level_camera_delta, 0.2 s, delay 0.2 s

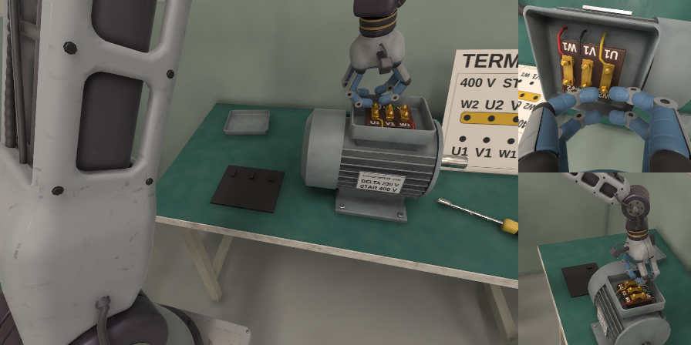R 225 303 537, 19 98 9, -98 18 8, 12, tips 19 -14 131, 18 14 131, -18 13 130, -18 -13 131. Base. Camera 535, -5 68 73, 100 7 0

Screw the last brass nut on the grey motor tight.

R491501498499442511501t500500500i500500500m500500500r500500500 B500500500
